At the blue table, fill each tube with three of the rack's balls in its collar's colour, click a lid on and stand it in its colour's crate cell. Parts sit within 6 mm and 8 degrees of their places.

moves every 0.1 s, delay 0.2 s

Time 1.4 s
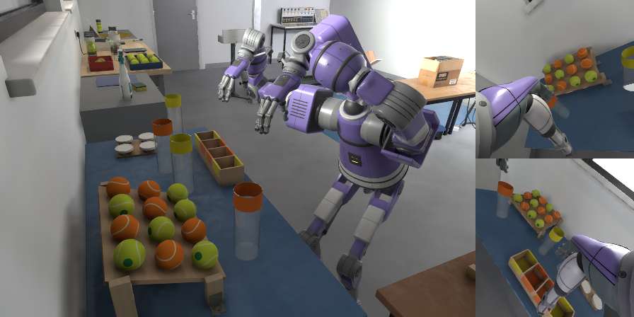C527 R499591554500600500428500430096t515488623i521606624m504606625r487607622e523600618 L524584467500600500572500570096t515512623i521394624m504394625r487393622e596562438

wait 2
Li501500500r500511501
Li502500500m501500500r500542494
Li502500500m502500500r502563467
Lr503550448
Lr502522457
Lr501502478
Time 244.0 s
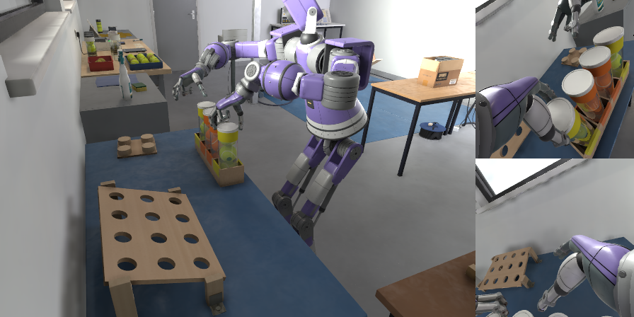C527 R454592560518558421402500478095t515492624i524602626m506602626r490540566e492569676 L491610524500600500599500486078t516501624i524408625m506408625r490457556e569561467

Lt500501500i500498500m500497500
Lt499504500i500494500m500494500r500501502
Li500495500r500501505
Lt500502500r500501505
Lr500501506
R500498500 L500499500t500499500r500501505
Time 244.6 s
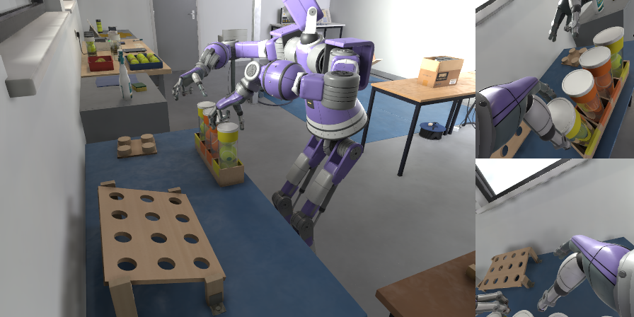C527 R454592560518558421402500478095t515492624i524602626m506602626r490540566e492569676 L491610524500600500599500486088t515505624i524402625m506402626r490458559e569561467

R500492499 L500494500r500501504
R500484499 L499487500
R501473498 L498477500
R501467497 L495468498t500495500i500504500m500503500r500500501
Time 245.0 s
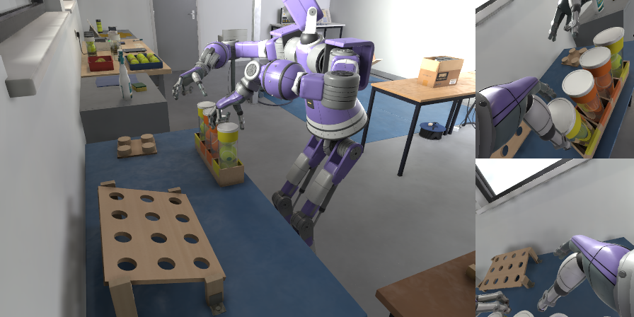C527 R454590560518558421402500478095t515492624i524602626m506602626r490540566e492568676 L491608524500600500599500486088t515504624i524402625m506402626r490459565e569559467

R501473498 L487463495i500505500m500504500
R500483499 L480461492m500504500
R499492500 L476460490t500494501i500502500m500503500r500500499e486481507
R500497500 L476463490t499500500i499500500r500501500e486480508
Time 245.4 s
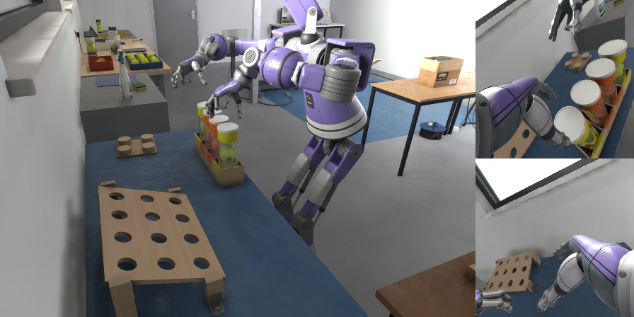C527 R455579559518559421402500478095t515492624i524602626m506602626r490540566e491564674 L487594522500600500599500486080t515500624i524406625m506405626r490460566e566553468

L478466491
L482471493
L488481495t500501500
L493489497500500500500i501500500r500499500
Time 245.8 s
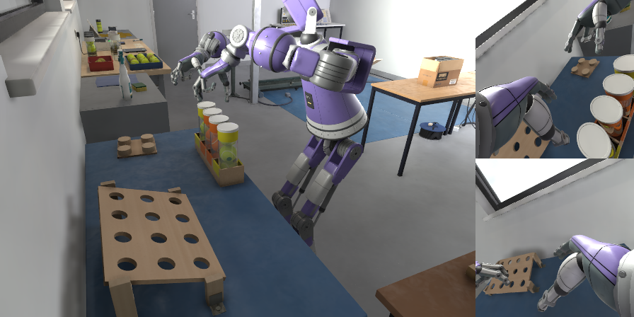C527 R455577559518558421402500478095t515492624i524602626m506602626r490540566e491563674 L477579518500600500599500486077t515499624i523407625m506407626r490460566e560547472

L497495498
hold
hold
hold
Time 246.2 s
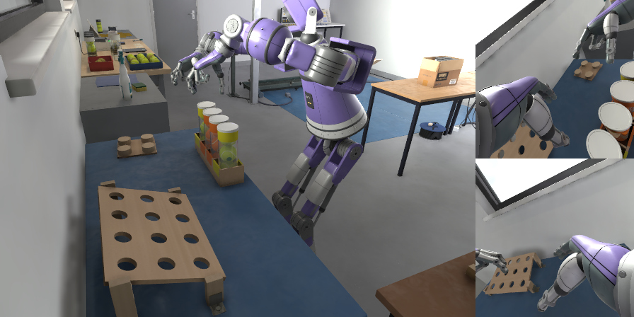C527 R455577559518558421402500478095t515492624i524602626m506602626r490540566e491564674 L474575517500600500599500486078t515499624i524407625m506407626r490460566e559545473

hold
hold
hold
hold
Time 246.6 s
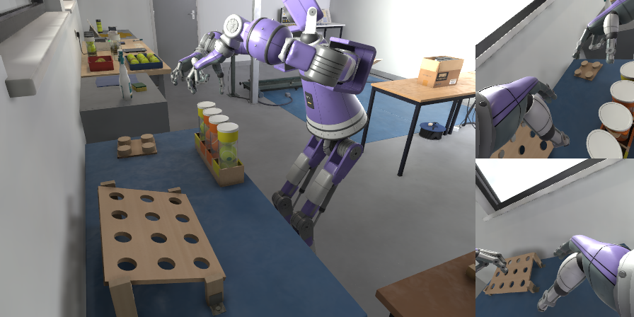C527 R455577559518558421402500478095t515492624i524602626m506602626r490540566e491564674 L474575517500600500599500486078t515499625i524407625m506407626r490460566e559545473

hold
hold
hold
hold
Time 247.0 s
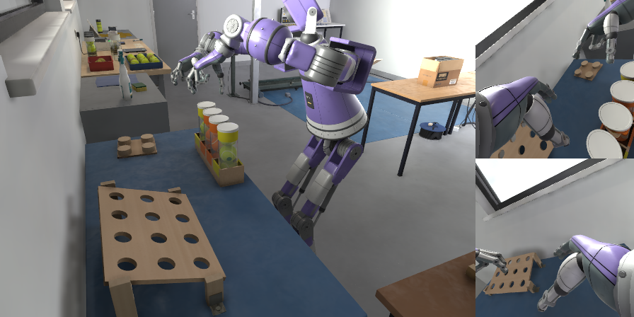C527 R455577559518558421402500478095t515492624i524602626m506602626r490540566e491564674 L474575517500600500599500486078t515499625i524407625m506407626r490460566e559545473

done
